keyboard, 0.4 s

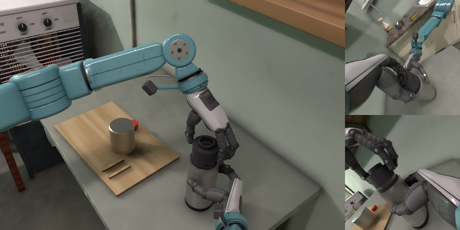R 95 568 508, -64 17 75, 76 -1 65, 64, tips 15 9 124, 21 88 126, 4 88 125. L 93 484 510, 1 100 1, -76 0 65, 71, tips 15 -3 124, 22 -89 125, 4 -90 125. Camera 673, 2 61 79, 100 -4 0

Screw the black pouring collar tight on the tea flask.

R> x15 L> s1 k1 q19
